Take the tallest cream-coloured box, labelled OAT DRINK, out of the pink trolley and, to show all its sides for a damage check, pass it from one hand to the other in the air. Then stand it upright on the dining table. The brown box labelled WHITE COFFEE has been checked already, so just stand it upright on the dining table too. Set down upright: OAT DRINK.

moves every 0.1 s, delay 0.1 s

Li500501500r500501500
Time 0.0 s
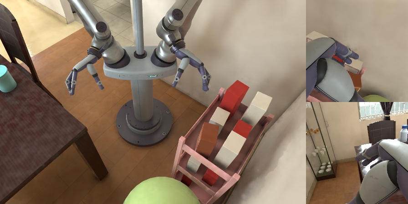C554 R431676394518568429411481458106t516488636i528615637m506616638r482616634 L537658386489560421401492508106t517512636i528385637m506384638r482384634

L508499498498500499500t500499500r500504500
L520499496495499497500t500490503i500506502m500504501
L534498495491499494500t500498501i500503501m500503500
L545496494487500492500t500499500m500503500
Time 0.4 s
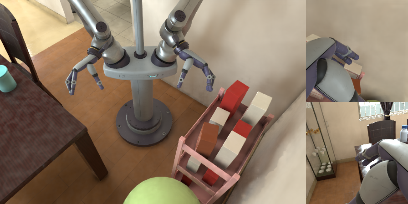C554 R431676394518568429411481458106t516488636i528615637m505616638r482616634 L543658384491556417400496508103t517507637i528389638m506386638r483388634

L551496495485502492500
L551496498485505491500t500501500
L547498499488508491500
L541502499491512492500
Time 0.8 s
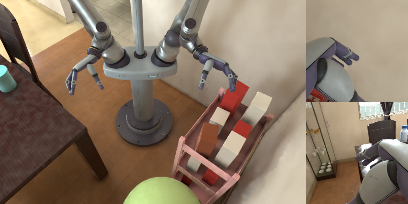C554 R431676394519568429411481458106t516488636i528615637m506616638r482616634 L563656382493540409401509512104t517509637i528389639m505388638r483388634

L536508500497515494500
L532514501502516495500
L530518501507514496500
L530522502511512496500
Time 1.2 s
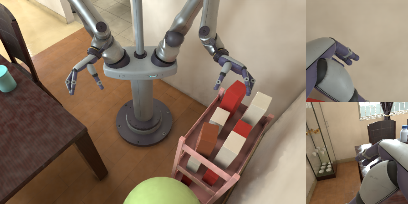C554 R431676394519568429411481458106t516488636i528615637m506616638r482616634 L579660382474538411409520535104t517509637i528389639m506388638r483388634

L531522503513509496500
L532521504513507496500
L534519506514505497500
L536518508514504497500
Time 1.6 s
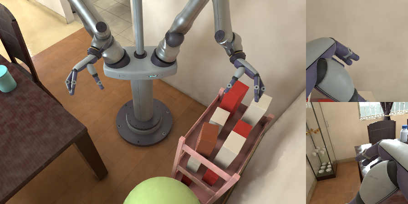C554 R431676394519568429411481458106t516488636i528615637m505616638r482616634 L593670384465556425416516551104t517509637i528389639m505388638r483388634

L538517510514503496500
L540517513514503496500
L541515515514502497500
L542513517514502497500
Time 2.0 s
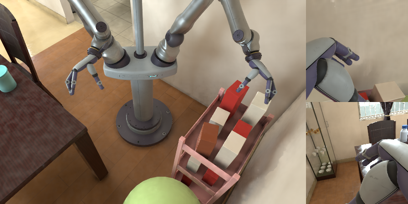C554 R431676394518568429411481458106t516488636i528615637m506616638r482616634 L609677389464572440419508558104t517509637i528389639m505388638r483388634

L542512521514501497500
L541511524514501498500
L533509522512501499500
L524507518509500499500
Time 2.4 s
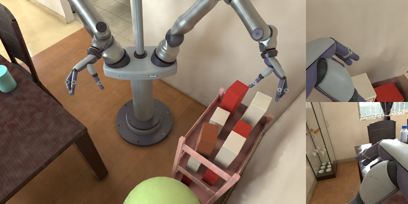C554 R431676394518568429411481458106t516488636i528615637m506616638r482616634 L625682398464582455421499561104t517509637i528389639m506388638r483388634

L514503511506500499500
L505501504
hold
L500500500
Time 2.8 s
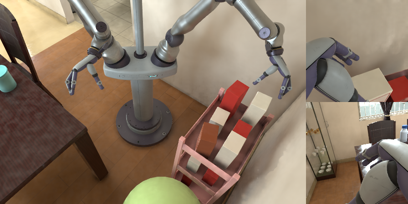C554 R431676394518568429411481458106t516488636i528615637m506616638r482616634 L632684404465586464421493561104t517509637i528389639m505388638r483388634

L500500500t500499500i500499500r500501500
L500506498t500495500i500504500m500504500r500505500
L500516494500499500500t500495500i499508500
L499526491t500496500i500505500m500504500r500505500
L496533490500499499500t500496500i500502499m500505500r500505500
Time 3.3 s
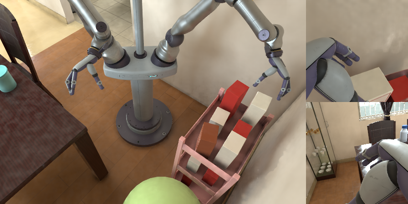C554 R431676394518568429411481458106t516488636i528615637m506616638r482616634 L632688403465586463421493560096t517504637i528393639m505391638r483392634

L495533491i500502499
L495528493t500496501i500501500m500501500
L496522495t500486501i500507501m500504500
L497515496t500497500i500503500m500501500
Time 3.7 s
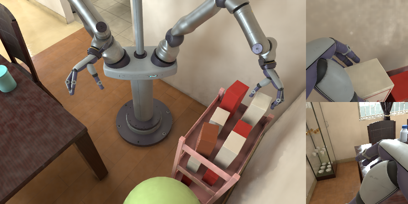C554 R431676394518568429411481458106t516488636i528615637m505616638r482616634 L630701399466587463420494560088t517500637i527397638m506395638r483396634

L499508498t500493500i500506500m500503500
Lt500508499i500497500m500499500
L500501500i500496500
Lm500499500
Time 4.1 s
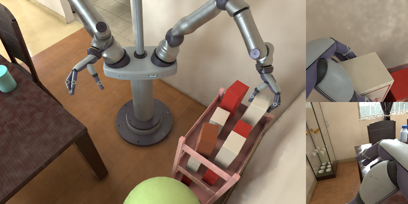C554 R431676394518568429411481458106t516488636i528615637m506616638r482616634 L629705398466587463420494560077t517493638i527402638m506397638r483396634

Lt500502500r500501500
Lt500496500i500503500m500505500r500505500
Lt500496500
Lm500505500r500505500
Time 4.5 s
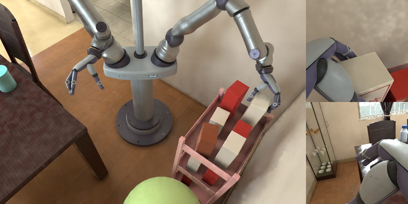C554 R431676394518568429411481458106t516488636i528615637m505616638r482616634 L629706398466587463420494560085t517499637i527398638m506397638r484398634

Lt500497500i500503500m500505500r500505500
Lt500497500m500505500r500505500
Lt500497500i500503500m500505500r500505500
Lt500497500i500503500m500505500r500505500
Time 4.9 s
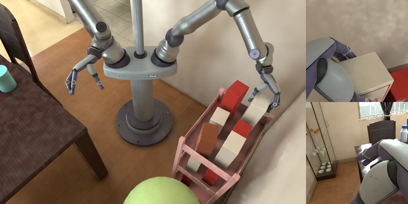C554 R431676394518568429411481458106t516488636i528615637m505616638r482616634 L629706398466587463420494560074t517494637i527402638m505405638r484405634

Lt500497500i500503500m500505500r500505500
Lt500496500i500503500m500505500r500505500
Lt500501500i500503500m500500499r500499500
Li500503500r500499500
Li500504500
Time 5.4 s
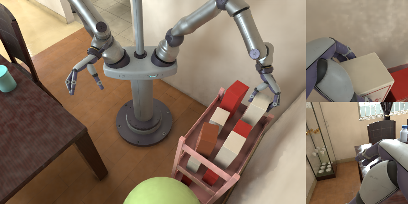C554 R431676394518568429411481458106t516488636i528615637m505616638r482616634 L629706398466587463420494560069t517493637i526407638m505408638r485408634

hold
Li500499500
Lt500491500i500503500m500502500r500501500
Lt500482499i499508499m500505500r500502500
Lt501478498i499512499m500507499r500503500
Lr500504500
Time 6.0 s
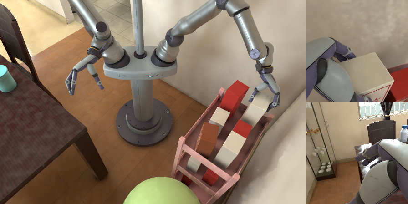C554 R431676394518568429411481458106t516488636i528615637m506616638r482616634 L629706398466587463420494560066t517490637i526409638m505408638r485408634

Lt501479498i499514499m500510499
hold
Lm500509499
Lr500504500
Rt500503501i500498501m500499500r500497500 L500494500
Rt500511503i500494502m500497501 L500484500
Rt500503501i500498501m500499500 L500470500
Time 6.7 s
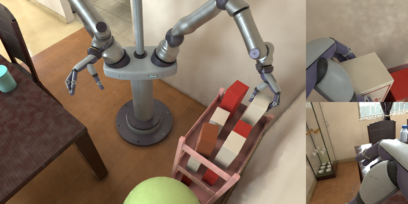C554 R431676394518568429411481458106t516489636i528614638m505615638r483614634 L629704398466587463420494560064t517490637i526410638m505409638r485410634

Rt500510502i500494501m500495500 L500458500
Rt500496499i500502500m500499500 L500449500
Rt500495499 L500445500
Rm500501500 L499444498
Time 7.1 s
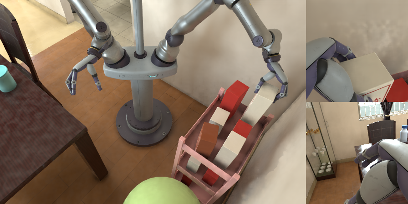C554 R431676394518568429411481458097t517497638i528609639m505611638r483613634 L629688398466587463420494560064t517490637i526410638m506410638r485410634

L497445496
L491449489
L483455480499500500500
L474467472499501500500
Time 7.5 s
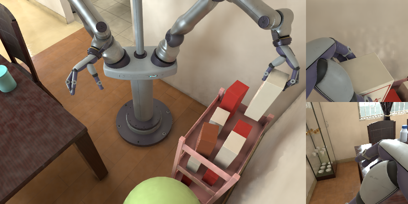C554 R431676394518568429411481458105t516490636i528613638m505612638r483613634 L626662394466587463420494559064t517490637i526410638m505410638r485410634

L466478467
R499500499500498499500 L458486471499503499500
R498499498499496498500 L451488482499505499500
R497499498499493496500 L448489494499507500500
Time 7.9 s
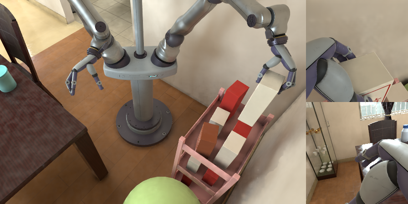C554 R431676393520568429412481457106t516490636i528612638m506612638r483613634 L610653382466587464422496562064t517490637i526410638m505410638r485410634

R497498497499490495500 L448490503499509501500
R497496498498488495500 L447492509500510501500
R498496499498487495500 L448495510500510500500
R499496501498487495500 L446497510500510500500
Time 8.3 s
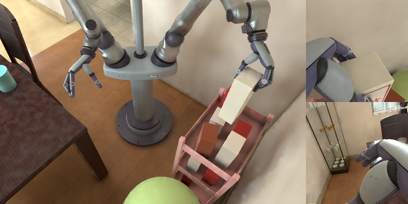C554 R430674392536564432419486444106t516490636i528612638m506612638r483613634 L587649383462587468430496572064t517490637i526410638m505410638r485410634

R500496502499487496500 L446499510500510501500
R501496503499487497500 L446501509501510501500
R501496503499488498500 L447502508501510501500
R502498504500489498500 L446503508500510501500
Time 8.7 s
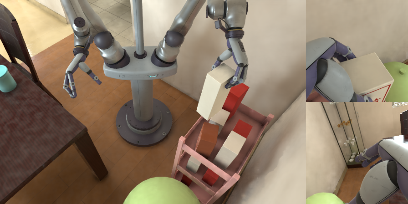C554 R431673393552561440431489429106t516490636i528612638m505612638r483613634 L563649387458587474442496581064t517490637i526410638m506410638r485410634

R502497504500489498500 L447503508500510501500
R502497504500489499500 L446504508501510501500
R502498504500490499500 L447504507500510501500
R502498505500490499500 L446505507500510501500
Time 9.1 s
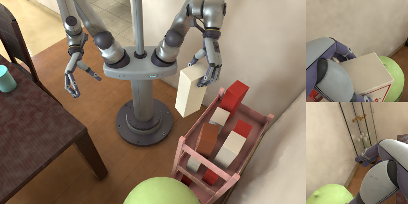C554 R433671396563560450443491418106t516490636i528612638m506612638r483613634 L539651391454587481454495589064t517490637i526410638m506410638r485410634

R502498505501489499500 L447506507501510501500
R502499504501489500500 L446506507501510501500
R502499504501489500500 L447506507500510501500
R501499504501489500500 L446507507500510501500
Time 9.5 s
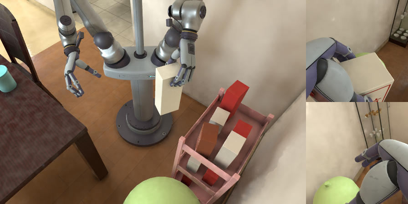C554 R434671398570560460456492411106t516490636i528612638m505612638r483613634 L518654394452587488466495594064t517490637i526410638m506410638r485410634

R500500503501489500500 L447507506500510501500
R500501503502489500500 L447507506500509501500
R500500503502489500500 L447507507500509501500
R499500502502489500500 L446508507501510500500
